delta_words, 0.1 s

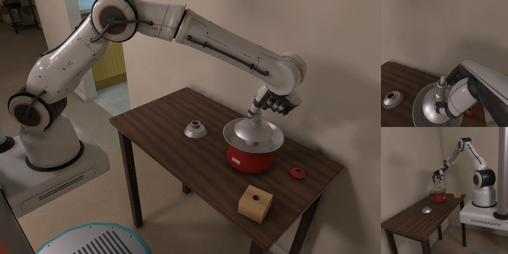R 237 508 836, -31 89 34, 74 0 68, 36, tips 22 28 176, 21 108 178, 9 62 95, -14 58 83, -31 58 74. Camera 741, 0 57 82, 100 -1 0

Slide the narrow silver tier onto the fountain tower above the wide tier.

R right 1 up 50 away 2 tipaway 0 open 3t500497500i500502500m500499509r500500504l501498506
